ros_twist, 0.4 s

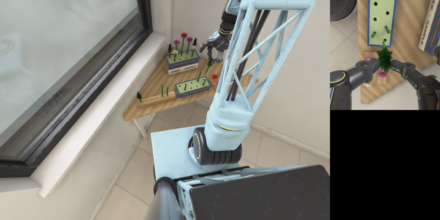R 592 -205 1055, 3 1 -100, 98 19 3, 15, tips 0 -20 175, 30 92 177, 0 18 177, -30 95 176. Camera 1 194 1667, 42 -7 -90, -16 -99 0

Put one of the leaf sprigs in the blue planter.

twist: {linear: {x: 0.018, y: -0.014, z: -0.109}, angular: {x: 0.01, y: 0.01, z: -0.01}}
gripper: {position: 0.000}
thumb: {thumb_x: 0.000, thumb_y: 0.002, thumb_z: -0.003}
index: {index_x: 0.000, index_y: 0.003, index_z: -0.002}
middle: {middle_x: 0.000, middle_y: -0.005, middle_z: -0.004}
ring: {ring_x: 0.000, ring_y: -0.005, ring_z: 0.000}
